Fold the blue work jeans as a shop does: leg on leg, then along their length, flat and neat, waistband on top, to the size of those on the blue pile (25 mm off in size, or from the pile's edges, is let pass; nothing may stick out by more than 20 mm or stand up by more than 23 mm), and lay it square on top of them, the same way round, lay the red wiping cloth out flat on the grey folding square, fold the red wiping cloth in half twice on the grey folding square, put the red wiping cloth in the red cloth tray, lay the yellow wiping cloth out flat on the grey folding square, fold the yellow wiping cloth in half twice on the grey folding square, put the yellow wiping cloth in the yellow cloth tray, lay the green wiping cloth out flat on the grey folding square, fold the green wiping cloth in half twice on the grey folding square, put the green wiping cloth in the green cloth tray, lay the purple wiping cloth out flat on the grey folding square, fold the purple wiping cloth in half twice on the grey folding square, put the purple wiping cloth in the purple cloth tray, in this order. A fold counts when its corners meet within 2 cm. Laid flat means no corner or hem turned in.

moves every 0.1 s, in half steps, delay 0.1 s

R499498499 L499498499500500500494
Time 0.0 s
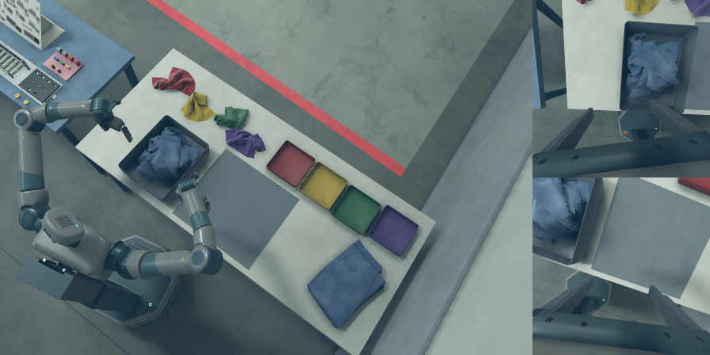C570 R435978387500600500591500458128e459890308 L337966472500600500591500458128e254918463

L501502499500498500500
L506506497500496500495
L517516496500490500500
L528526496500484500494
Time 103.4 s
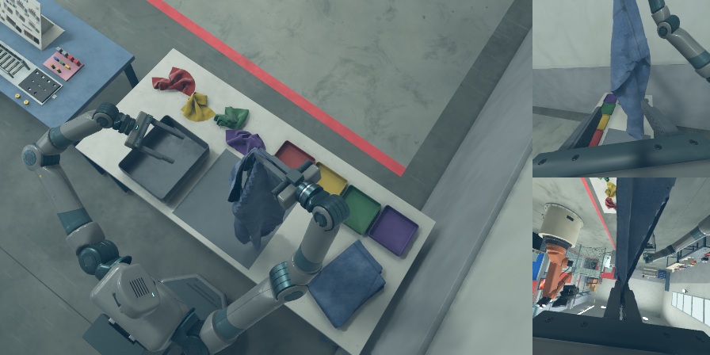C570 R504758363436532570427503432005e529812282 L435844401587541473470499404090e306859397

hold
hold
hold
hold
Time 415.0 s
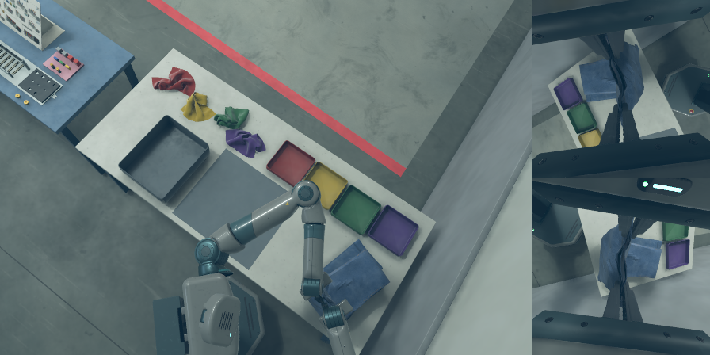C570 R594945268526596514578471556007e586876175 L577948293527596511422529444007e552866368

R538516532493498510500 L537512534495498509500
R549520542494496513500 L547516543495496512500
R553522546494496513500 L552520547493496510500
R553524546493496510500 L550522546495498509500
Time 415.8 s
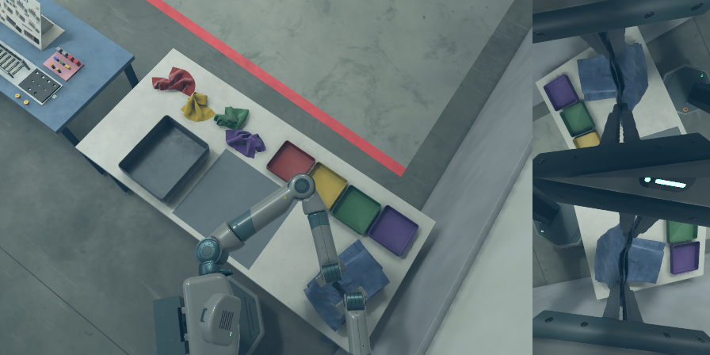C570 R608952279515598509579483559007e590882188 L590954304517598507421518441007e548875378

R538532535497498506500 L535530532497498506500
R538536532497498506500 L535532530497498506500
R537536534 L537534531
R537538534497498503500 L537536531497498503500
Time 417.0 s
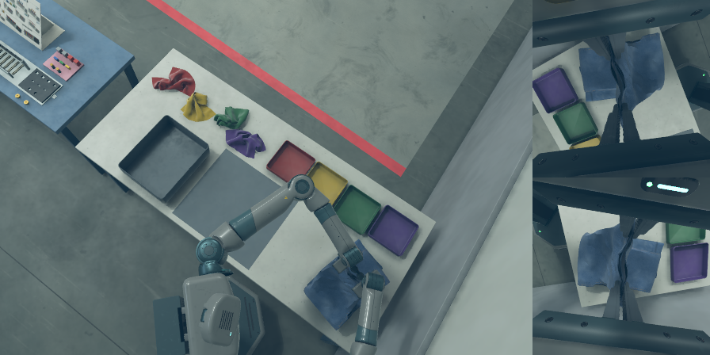C570 R627971296507600506578491562007e591896213 L609972319509600504422510438007e549888381

R544548540 L543548536500498500500
R541542535500498500500 L540544534
R537538531 L535538530500498500500
R529528521 L528530523
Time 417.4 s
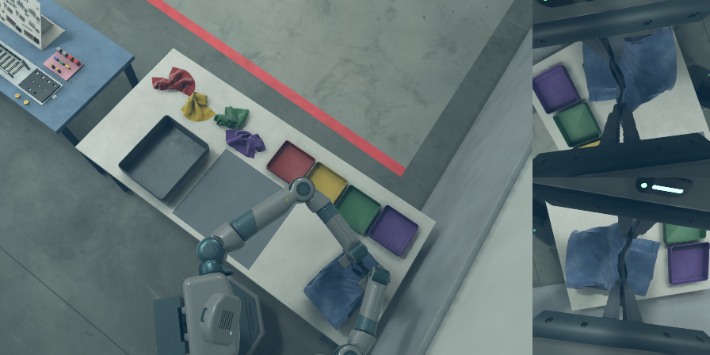C570 R635979302506600506578492563007e589902224 L616980325508600504422509438007e550894380

R519522515 L519522515
R510512507501500499500 L512510508
hold
hold
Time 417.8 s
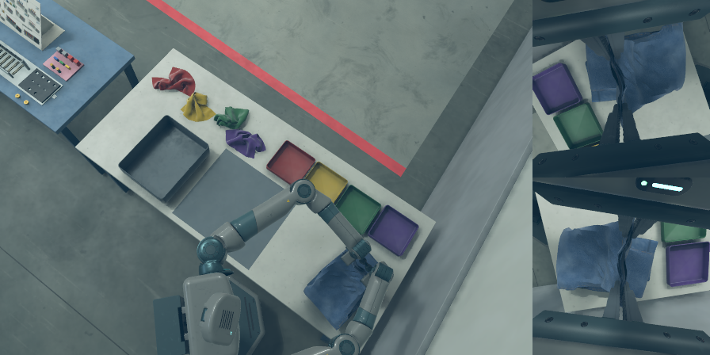C570 R639983306505600506577492563007e587905231 L620984329508600504423509437007e550897379

hold
hold
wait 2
R497498494 L498498496
R495496493
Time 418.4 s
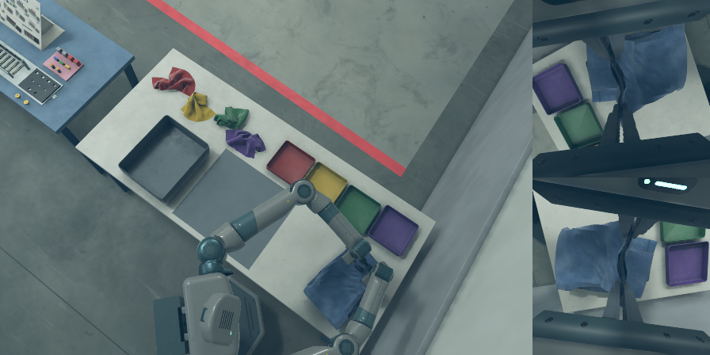C570 R640983306506600507577491563007e587906231 L620984329508600504423509437007e551897379

hold
hold
hold
hold
R501502501 L501500501501500501500
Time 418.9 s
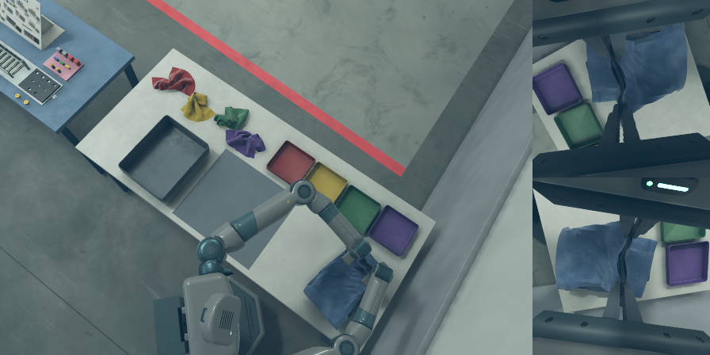C570 R639983305506600507577491563007e587906230 L621984329508600504423509437007e551897379

R507506507501500501500 L507502507
R515512513 L516508512
R521514516 L521512516501500501500
R521514516501500501500 L519512518501500501500
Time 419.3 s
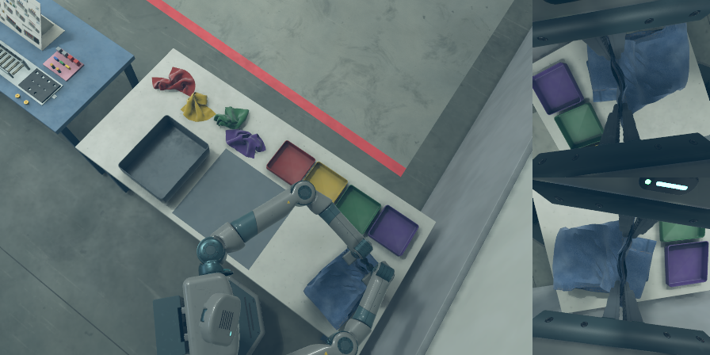C570 R641985307505600507577492563007e586907233 L622985330508600505423509437007e551898378

R518512513501500501500 L515510516
L509504511
hold
hold
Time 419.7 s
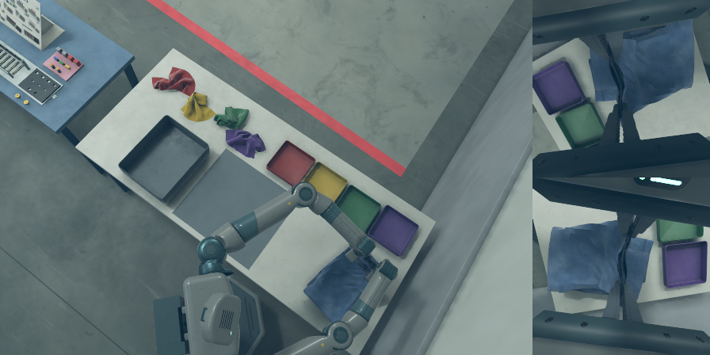C570 R644987310504600508577492563007e583909242 L625987333507600505423508437007e552899377

hold
hold
L499498499
hold
hold
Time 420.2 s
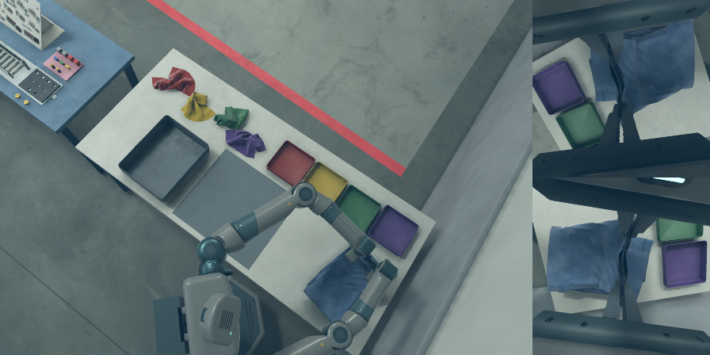C570 R645987309504600508577492563007e582909242 L625987333507600505423509437007e552899377

hold
R493496493
hold
hold
